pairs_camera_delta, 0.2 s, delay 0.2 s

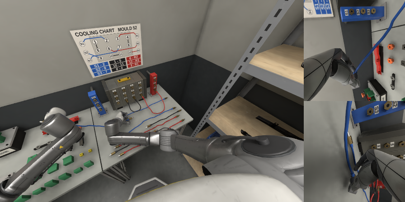R -192 151 820, 53 27 80, -53 -64 56, 11, tips 16 31 122, 18 71 124, 6 47 80, -11 44 71. L -546 115 543, -84 44 31, 13 72 -68, 0, tips 18 -40 122, 19 -62 124, 7 -48 70, -11 -45 62. Base. Camera 712, 0 -69 -73

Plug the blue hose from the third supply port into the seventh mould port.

R: position x=-1 y=+4 z=+5 thumb thumb_x=+0 thumb_y=+0 thumb_z=+0 index index_x=+0 index_y=-1 index_z=-1 middle middle_x=+0 middle_y=+0 middle_z=+0 ring ring_x=+0 ring_y=+0 ring_z=+0 | L: position x=+0 y=+0 z=+0 thumb thumb_x=+0 thumb_y=-4 thumb_z=-1 index index_x=+1 index_y=+5 index_z=-2 middle middle_x=+0 middle_y=+0 middle_z=+0 ring ring_x=+0 ring_y=+0 ring_z=+1
